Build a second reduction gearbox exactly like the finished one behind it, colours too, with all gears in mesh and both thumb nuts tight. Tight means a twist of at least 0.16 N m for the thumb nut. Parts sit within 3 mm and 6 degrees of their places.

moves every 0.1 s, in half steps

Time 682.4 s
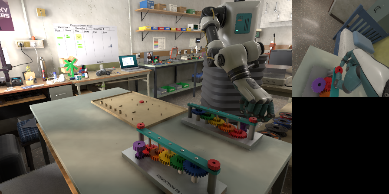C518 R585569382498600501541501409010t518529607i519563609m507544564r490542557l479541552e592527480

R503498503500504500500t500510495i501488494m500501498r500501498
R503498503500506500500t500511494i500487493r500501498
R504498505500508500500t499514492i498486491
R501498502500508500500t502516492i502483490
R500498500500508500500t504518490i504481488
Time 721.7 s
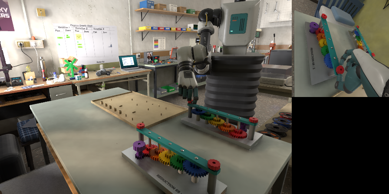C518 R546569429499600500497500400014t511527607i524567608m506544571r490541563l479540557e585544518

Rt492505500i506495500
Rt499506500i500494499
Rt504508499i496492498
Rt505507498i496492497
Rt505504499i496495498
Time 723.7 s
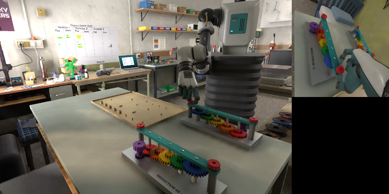C518 R546570429499600500497500400013t509527607i528567608m506544571r490541563l479540557e585544518

Rt496505500i502494500
Rt502507499i497493499
Rt505508499i495492498
Rt505505499
Rt505504499i496496498
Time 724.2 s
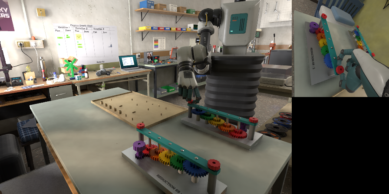C518 R546569429499600500497500400004t506534607i529560608m506544571r490541563l479540557e585544518

Rt507503498
Rt507503498i495496497
Rt508503498i494496497
Rt508502498i493496497
Rt509503497i494495497
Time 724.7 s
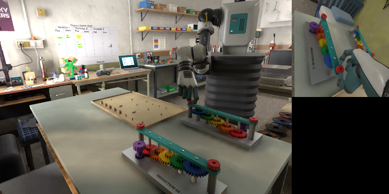C518 R546569430499600500497500400008t512532608i523564609m506544571r490541563l479540557e585544518

Ri496494497
Rt506504497
Rt503498499i499500499
Rt502497499i499503499
Rt501497500i499504500
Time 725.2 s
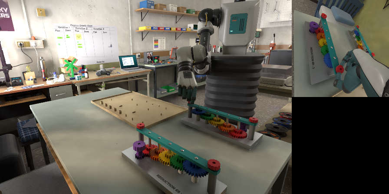C518 R546570429499600500497500400012t519528607i518566608m506544571r490541563l479540557e585544518

Rt497498500i503503500
Rt491500500i508500500
Rt486502500i512496500
Rt487503500i510495500
Rt493504500i505494500
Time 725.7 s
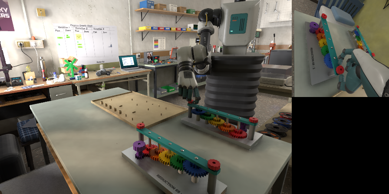C518 R546570429499600500497500400011t506528607i529565608m506544571r490541563l479540557e585544518

Rt501506500i500493499
Rt505508499i496492498
Rt506506499
Rt505504499i496496498
Rt506504498
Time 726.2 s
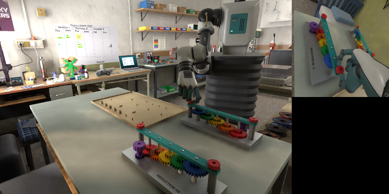C518 R546569429499600500497500400005t506533607i529560608m506544571r490541563l479540557e585544518

Rt507503498i495496497
Rt507503498i494496497
Rt508503498i493496497
Rt508503497i493495497
Rt508503497
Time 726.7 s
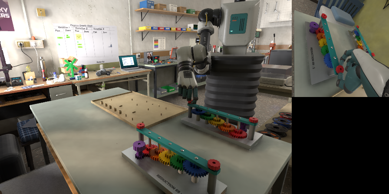C518 R546569430499600500497500400008t514531608i521565609m506544571r490541563l479540557e585544518

Rt506504497
Rt503498499i499499499
Rt502498499i499502499
Rt502497500i499504500
Rt499498500i500503500
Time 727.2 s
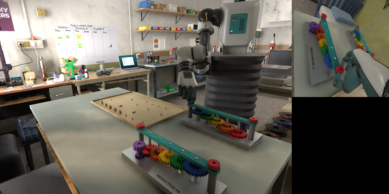C518 R546570429499600500497500400013t519528607i517566608m506544571r490541563l479540557e585544518

Rt494499500i506501500
Rt488501500i511498500
Rt486503500i512496500
Rt490504500i507495500
Rt498506500i502494499
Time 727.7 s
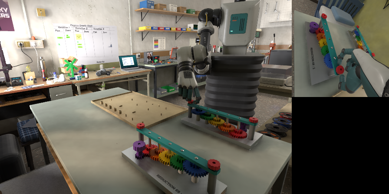C518 R546570429499600500497500400010t504529607i530564608m506544571r490541563l479540557e585544518

Rt503507499i497492498
Rt506508499i496492498
Rt505504499i496495498
Rt505504499i496496498
R503498501t506503498i495496497
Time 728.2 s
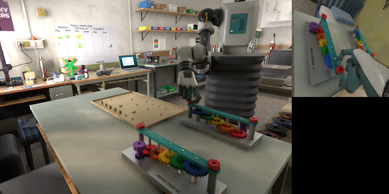C518 R546569429499600500497500400004t507533607i528560608m506544571r490541563l479540557e585544518

Rt507503498i494497497
Rt508503497i494497497
Rt509503497i494496497
Rt509503497i495494497
hold
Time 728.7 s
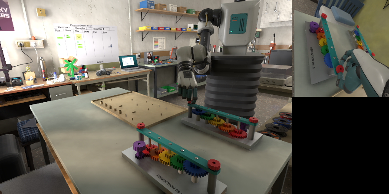C518 R546570430499600500497500400009t515531607i520565609m506544571r490541563l479540557e585544518

Rt505504498
Rt503498499i499500499
Rt502496500i499503500
Ri499504500
Rt496498500i504503500
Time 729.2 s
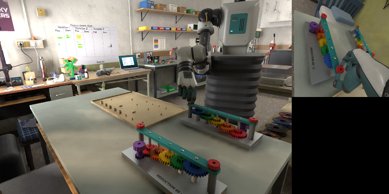C518 R546570429499600500497500400014t519527607i517567608m506544571r490541563l479540557e585544518

Rt489501500i509499500
Rt486503500i513496500
Rt488504500i509495500
Rt495505499i504494499
Rt501507499i498493499
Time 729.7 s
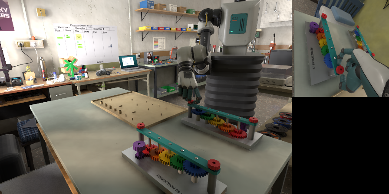C518 R546570429499600500497500400009t504530607i531563608m506544571r490541563l479540557e585544518

Rt505508499i496492498
Rt506505499i496494498
Ri496496498
Rt506503498
Rt507503498i495496497
